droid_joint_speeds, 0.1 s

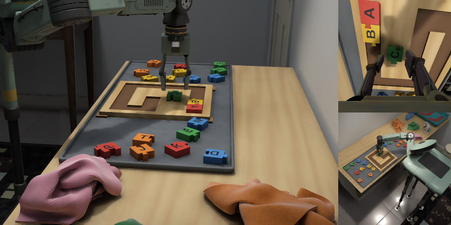R joints 55 110 -87 112 -71 85 141, 676 25 72, 0 0 -100, -100 -10 0, 54. Torso joints 556. Base. Camera 826 -1457 517, -11 93 -34, 99 12 1

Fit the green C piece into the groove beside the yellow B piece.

[-0.02, 0.03, -0.01, -0.01, 0.02, 0.01, 0.15, 0.55, 0.000, 0.000, 0.000, 0.00]
